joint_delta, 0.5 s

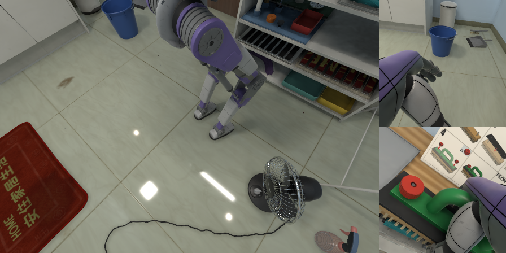R joints 85 49 -55 109 49 -76 37, 562 -177 916, -1 -3 -100, 97 24 -2, 46, tips 17 10 124, 21 71 125, 4 71 124, -12 70 121. L joints -5 9 2 99 137 72 -20, 219 407 592, 50 34 -80, 61 -79 4, 96, tips 15 12 123, 21 -106 124, 4 -106 125, -13 -107 122. Torso joints 400. Base. Camera -374 -389 1013, 19 40 -90, 84 -53 -6

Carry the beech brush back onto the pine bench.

R585333475166505562304485t501545488i499475491m501488495r500494498 L499500500500500499501500t500500500m500500500r500500500 B500500500
